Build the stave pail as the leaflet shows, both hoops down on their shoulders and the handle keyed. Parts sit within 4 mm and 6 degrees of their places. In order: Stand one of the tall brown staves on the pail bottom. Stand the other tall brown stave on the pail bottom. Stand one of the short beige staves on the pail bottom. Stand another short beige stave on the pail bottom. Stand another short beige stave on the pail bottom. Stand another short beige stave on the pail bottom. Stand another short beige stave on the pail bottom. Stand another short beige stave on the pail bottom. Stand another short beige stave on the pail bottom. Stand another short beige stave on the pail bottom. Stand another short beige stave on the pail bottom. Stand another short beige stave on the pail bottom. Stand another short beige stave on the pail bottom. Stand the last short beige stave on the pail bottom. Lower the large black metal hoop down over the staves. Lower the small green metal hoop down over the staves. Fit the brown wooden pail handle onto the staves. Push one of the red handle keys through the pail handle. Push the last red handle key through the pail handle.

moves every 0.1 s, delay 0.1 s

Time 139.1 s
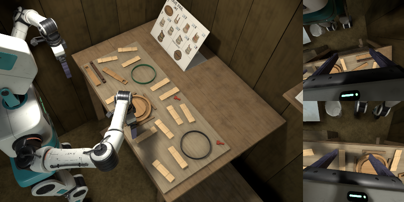C557 R465804407500600500453500588128e452723334 L383760471500600500453500588128e333719520

hold
B500500495
B500500483
B500500468
R501500498 L501500499 B500500454
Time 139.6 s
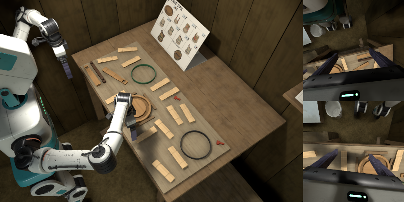C557 R465804401500600500458500591128e450723328 L387760469501600500458500591128e339719520

B500500442
R500500499 B500500435
B500500432
B500500433
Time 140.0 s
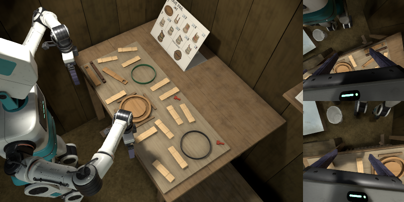C557 R465804376500600500476500597128e436723308 L402760458500600500476500597128e365719518

B500500439
L500500500 B500500448
B500500461
B500500476
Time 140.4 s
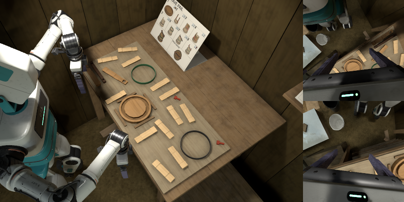C557 R461804355500600501492499600128e421723293 L412760446500600500492500600128e386719512

R500500501 B501500491
R500500502 L499500501 B509500499
B521500501
B535500500
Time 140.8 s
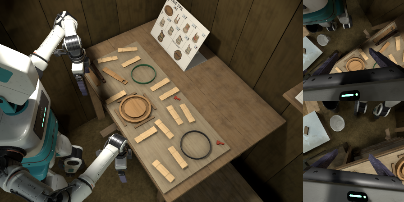C557 R465804354501600500494500600128e424723292 L417760446501600500494500600128e392719511

B547500500
B555500500
B559500500
B559500500
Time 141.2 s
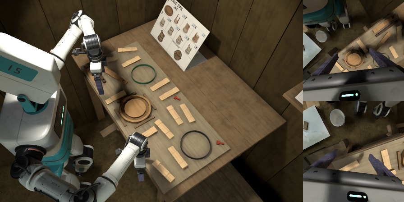C557 R488804356500600500494500600128e447723294 L440760447501600500494500600128e415719513

B555500500
B548500500
B537500500
B525500500
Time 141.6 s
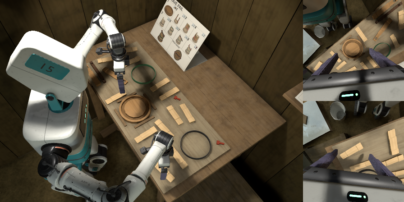C557 R511805357500600500494500600128e469723295 L463760448500600500494500600128e437719514

B511500500
B502500506
B500500518
B503500532
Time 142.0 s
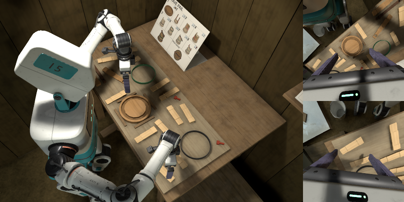C557 R514804360500600500491500600128e474723297 L463760450500600500491500600128e437719515

L501501502 B506500546
R502500501 B508500557
R500500502 B509500565
B509501569
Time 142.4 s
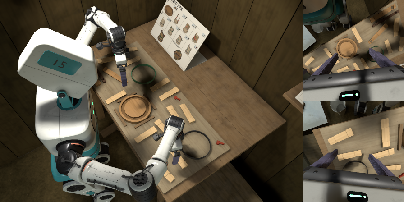C557 R521804382500600500475500597128e492723313 L456760462501600500475500597128e418719522

B509501570
B508501568
B508500563
B507500554
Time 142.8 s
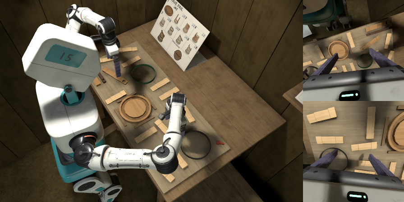C557 R523804410500600500455500589128e510723337 L443760475501600500455500589128e394719525

B505500543
R501500499 B503500530
B502500515
R501500498 L501499499
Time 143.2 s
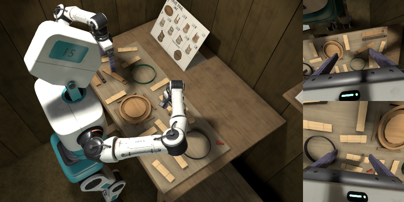C557 R523804423500600500447500584128e516723349 L436760480501600500447500585128e382719525

hold
hold
R499499500
hold
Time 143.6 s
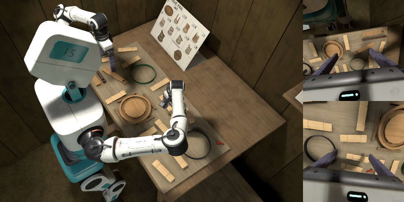C557 R523804422500600500447500585128e516724348 L437760480500600500447500585128e383719525

hold
R499499501500500500460 L500500500500499500460
R496496506502499503460 L500503502501495501460
R491491514504497506460 L499507504501490502460
R484485523506496508460 L499512507502485502460
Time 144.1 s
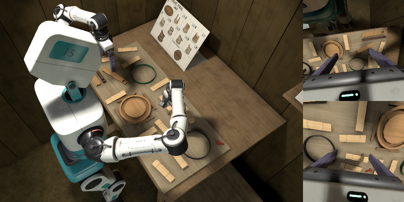C557 R522803424497600502446496584111e516724349 L437761480499600501442499582109e383719525

R478480531507496509460 L499516509502482502460
R476477535507496509460 L499517510502482502460
R477476536508496509460 L499517511503482502468
R477476536508496510474e498500518 L499517510503481502500
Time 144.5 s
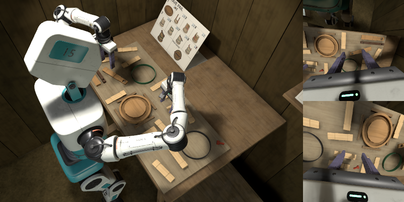C557 R512794438483598512442480579045e516724356 L437768484496600503423494563046e382722526

R476477535508496510500e497499519 L499517510503481502500
R476476535509496509500 L498518510504482501500
R477476535509496509500 L498518510504482501500
R477475535509496509500 L499517510504482501500e498502501
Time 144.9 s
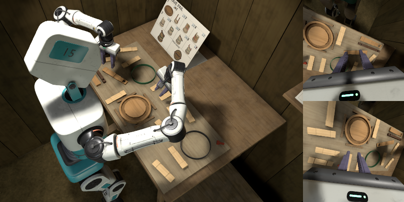C557 R502783454469592523441462572030e515725365 L436776489492599507408490538045e382724527

R477476535509496509500 L500517511504482501500e499501500
R477476535509497508500 L499517510504481501500
R478476533508497508500 L499517510504481501500
R483481526507497507500 L499517510505482501500
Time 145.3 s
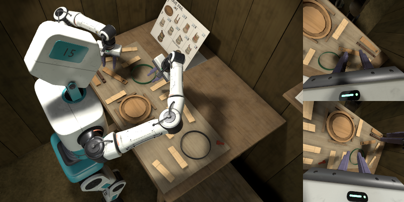C557 R492772469456584532443446562030e513726375 L436784493487599510401486509045e381726527

R489489517505498504500 L499517510505482501500
R495494508503500502500 L499516510505482500500
L498517510505482500500
R500500500 L499517510505482500500
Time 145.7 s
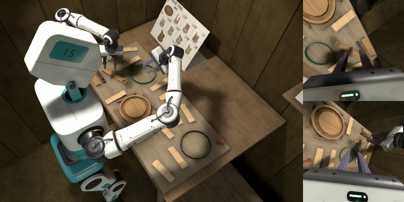C557 R488767476450579536445439558030e512727378 L435791498483598513403486480045e382728528

L499517510506482500500
L499517510506483500500
L499517510506483500500e504502500
L499517510506482499500
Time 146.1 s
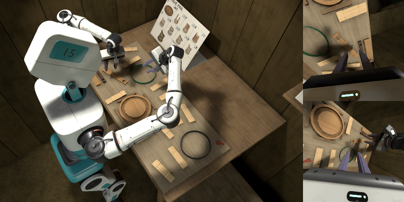C557 R488767476450579536445439558030e512727378 L435799503479596516412488453045e384730528

L499517510506482499500
L499517510507483499500
L499516510507483499500
L499514508506486499500
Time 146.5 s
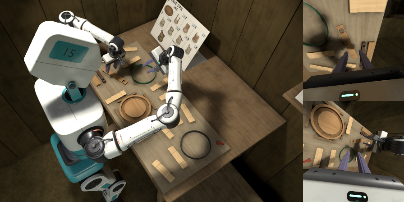C557 R488767476450579536445439558030e512727378 L434807507475595519428495430045e385733528

L499511506504489500500
L500506504503493500500
L500503502502497499500
hold
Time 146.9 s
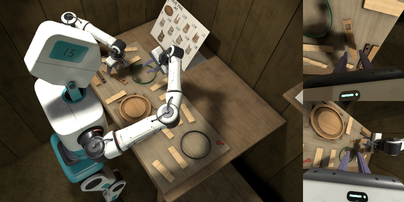C557 R488767476450579536445439558030e512727378 L434811510472594521440500420045e386734529

L500501500500500500500
hold
L500500500
hold
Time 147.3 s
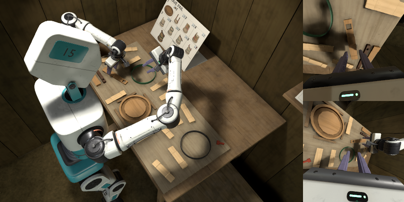C557 R488767476450579536445439558030e512727378 L434811510473594521440500420045e386734529

hold
L501507500
L502514500
L502518500499499500500
L501518500
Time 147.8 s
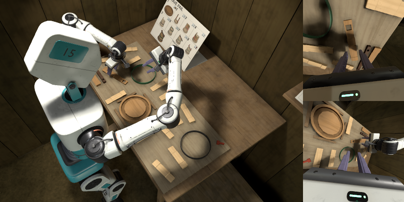C557 R488767476450579536445439558030e512727378 L434815510473594521440500420045e387736529

L500514500500500500500
L500510500
L501505500e501498500
hold
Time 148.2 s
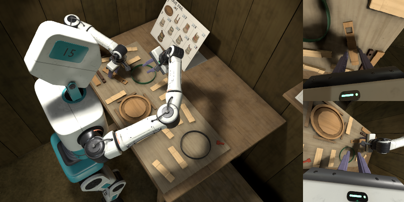C557 R488767476450579536445439558030e512727378 L435821510472594520440499420045e389738529

L500500500
L500500500500500500460
L500500500500500500460
L500500500500500500460
hold
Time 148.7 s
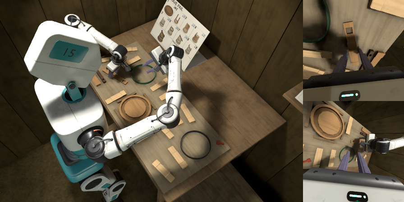C557 R488767476450579536445439558030e512727378 L435821510472594520440500420044e389738529

L500500500500500500467
hold
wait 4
L500495500
L500489500
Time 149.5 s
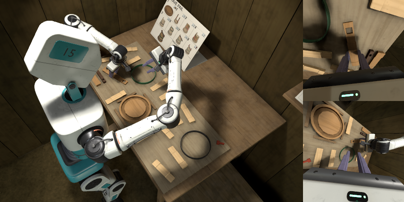C557 R488767476450579536445439558030e512727378 L435821510472594520440500420032e388737529

L500484500
L500482499499500500500
L505482497496500496500
L510483494493501493500
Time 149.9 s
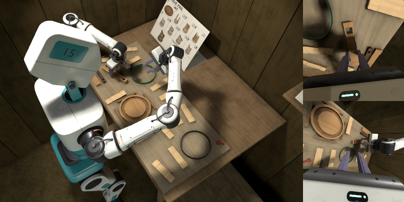C557 R488767476450579536445439558030e512727378 L435814509474595519440499420032e386735529

L517485490490501490500
L524488486488501488500
L527490485487501487500
L527490485487501487500
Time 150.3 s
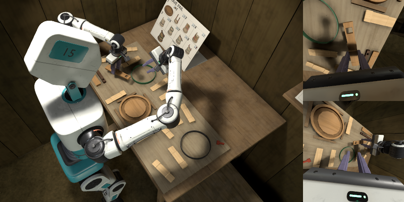C557 R488767476450579536445439558030e512727378 L444808504489599503439496421032e380735529

L526488485487501486500
L526488485487501486500
L527488486487501486500
L527488485487501486500e492503500
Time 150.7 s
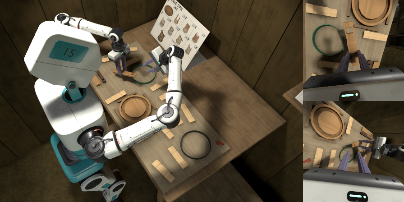C557 R488767476450579536445439558030e512727378 L455802497509598483436493423032e376737529

L526487485487501486500e492503500
L525486486487500486500
L522488488489500488500
L517491491492500491500
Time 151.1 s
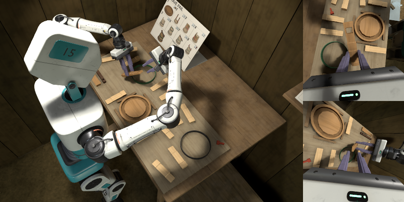C557 R488767476450579536445439558030e512727378 L467797491528589464434491426032e374739529

L510495494495500494500
L505497497
L502499499499500499500
hold
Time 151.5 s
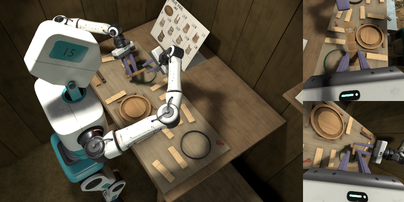C557 R488767476450579536445439558030e512727378 L471795489535584459433491426032e373740529

hold
hold
hold
R496507503
R491514506
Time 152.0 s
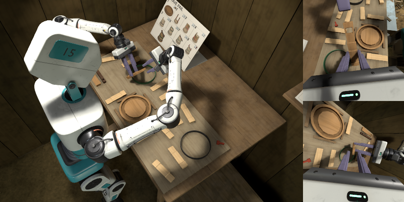C557 R488768476450579536445439558030e512728378 L471795489535584458433491426032e373740529

R488519508500499500500
R487520509
R489517508e498504505
R493512505
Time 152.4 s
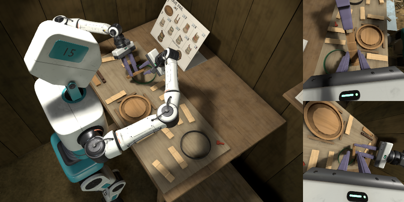C557 R482777480450579536445439557030e511731381 L471795489535584458433491426032e373740529

R497505502
hold
hold
R500500500500500500470
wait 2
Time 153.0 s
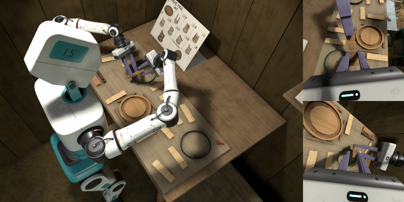C557 R481778481450579536445439557030e511731382 L471795489535584458433491426032e373740529

hold
hold
hold
L500500500500500500516
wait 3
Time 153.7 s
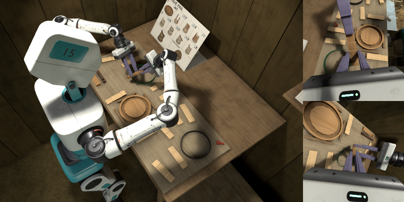C557 R481778481450579536445439557009e511731382 L471795489535584458433491426032e373741529

hold
hold
L499499501
L497494503
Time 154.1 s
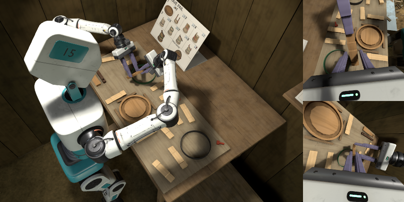C557 R481778481450579536445439557009e511731382 L471795489535584458433491426048e373740529

L493488506500501500500
L485487509500502500500
R499499500499500499500 L476490511500503499500
R497498497497501497500 L465501510500504498500
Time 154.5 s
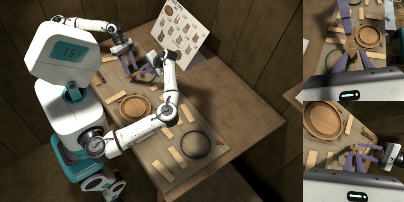C557 R482778480450579535445439557009e511731382 L466790492534584458432491428048e366740529

R494497493494503494500 L457512509501504498493
R488494487491504491500 L454516507501505498500
R483491483489505489500 L453517507500505498500
R482490481488505488500 L453517508500505499500
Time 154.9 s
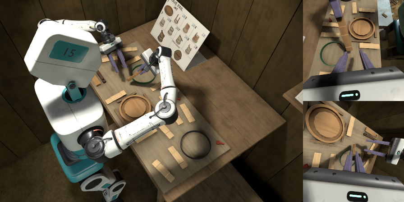C557 R477776477461587529442452566009e508721383 L447795496535583456427495432048e346744523

R481490481488505488500 L453517508500505499500
R481490481489505488500 L454517508500505499500
R481489481490505488500e477469508 L454516508500505498500e465506474
R482488481490505488500e474469508 L453516508500505498500
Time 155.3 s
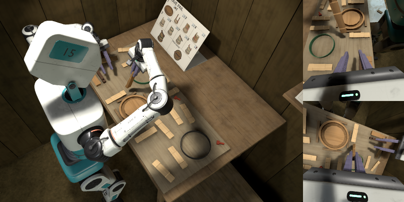C557 R469772468480597515441476577009e499707386 L426803500534582454422497438041e328746512

R483490481490506488500 L455516508500505498500
R487499486492505489500 L462515506500504499500
R492509491494503492500 L470511505500503500500
R497513495496502496500 L482507504501502500500
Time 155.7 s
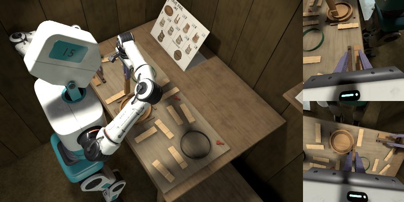C557 R462770461498600502445497583009e490699390 L408809503534581451418500443041e318747501

R499512498 L491503502
R499508500 L497501500500501501500
R500504500
R500502500
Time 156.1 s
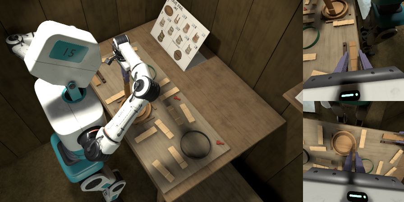C557 R462774460500600500446500584009e490700391 L404810504533581451417500444041e317747500

hold
hold
hold
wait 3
R502502499 L500508501500501500500
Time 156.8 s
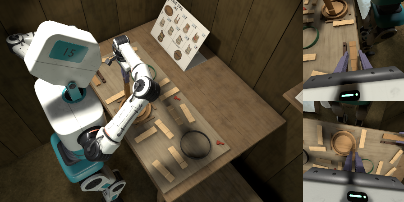C557 R462775460500600500446500584009e490700391 L404810504533581451417500444041e317747500

R503505497501500500500 L500516501
R503506497 L500519501500501500500
R502505498 L500518500
R501505499 L500514500
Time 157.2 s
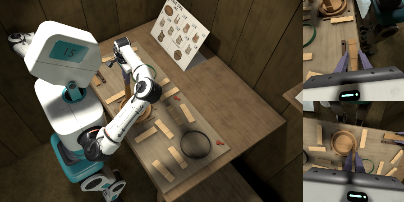C557 R463777459500600501446499584009e491701390 L404818504532581450416500446041e319746502

R500506500 L499510500500500500460
R500507500
R499507500 L500501500
R499505500
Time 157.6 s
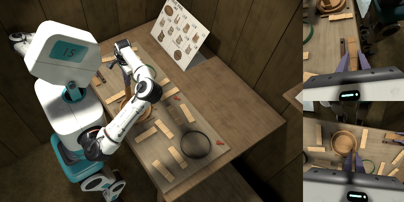C557 R463780459500600501446500584009e492702391 L404820504532581450416500446032e319746503

R500503501
hold
hold
R500500500
hold
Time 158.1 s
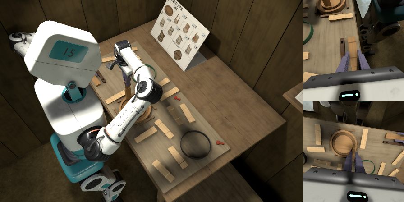C557 R463781459500600500446500584009e492702391 L404820504532581450416500446032e319746503

R500500500500500500515
L500495500e499504498
L500490500
L500485500
L501482500
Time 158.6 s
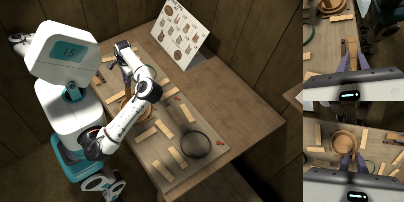C557 R463781459500600500446500584024e492702391 L404816504532581451416500446032e318747502

L506481499500496503500
R500499500 L512482498499492506500
R500494500 L521484496499489508500
R500488500 L530487495499486510500
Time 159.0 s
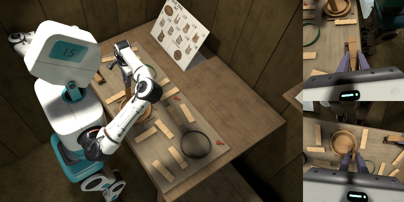C557 R463780459500600500446500584024e492702391 L410809503530583454423493437032e320746504

R500482500 L533488495499485510500
R501479500 L533488495499485510500
R502479501503503498500e495487491 L533488495499484510500
R505481501506508496505e494484487 L534488494500484509500
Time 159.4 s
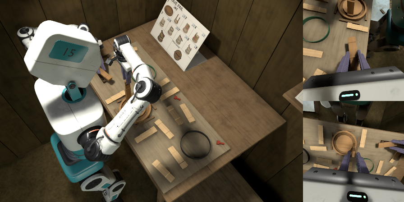C557 R463771460501600502448499585024e490698389 L424803501526588459442481421032e333745515

R509487501508512495500e497485484 L533488494500484508500
R512492502510513495500e499486482 L533488495500483508500
R513494502511513495500e498487481 L533488496500483509500
R513493502511514496500e497487481 L533488494500484509500
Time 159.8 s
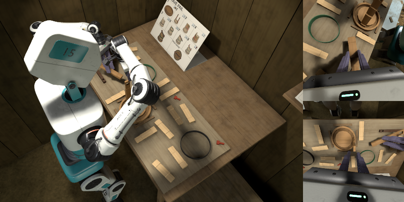C557 R468767460511598516464489593024e489692381 L439798498523591466466475409032e349744524

R512493502511514497500 L533487495501483508500
R512494502512514496500 L533487495501483507500
R512494501512514497500 L533488495501483507500
R512493502513513498500 L533488495501483507500e541486505
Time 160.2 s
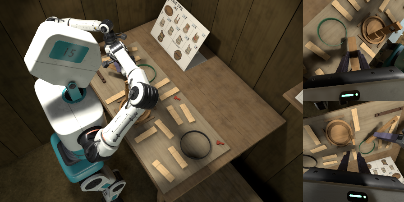C557 R473764461521593529484474595029e487686373 L454792496519594473494474404032e368740529

R513493502513512498500 L532488494501483507500
R512492501513512498500 L533487494501483506500
R512492501513513499500 L533488495502483506500
R512493502514512499500 L533488495502483506500
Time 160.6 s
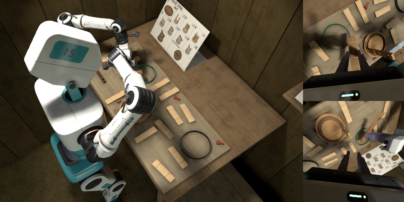C557 R479760462531585542501455589029e484682366 L468787493515597479522476405032e387734528

R513493502514511499500 L533488495502483505500
R512492501515511500500 L532487495502483505500
R512491501515511501500 L532487495503482505500
R512492501515511501500e502500490 L533488494503482505500
